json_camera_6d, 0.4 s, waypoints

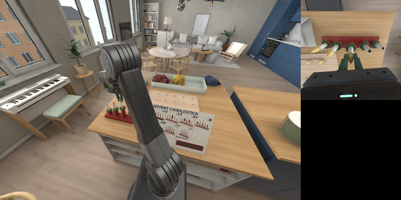R -238 -2 801, -1 76 64, -98 -12 13, 18. Base. Head 15 40. Camera 755, 0 -76 -65
{"arm": {"position": [-0.238, -0.002, 0.801], "rotation": [-0.174, 0.634, -0.753, -0.985, -0.118, 0.129], "gripper": 0.018}, "base": [0.000, 0.000, 0.000], "head": [0.256, 0.700]}

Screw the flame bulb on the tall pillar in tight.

{"arm": {"position": [-0.238, -0.001, 0.800], "rotation": [-0.880, 0.305, -0.364, -0.474, -0.566, 0.674], "gripper": 0.015}, "base": [0.000, 0.000, 0.000], "head": [0.253, 0.700]}
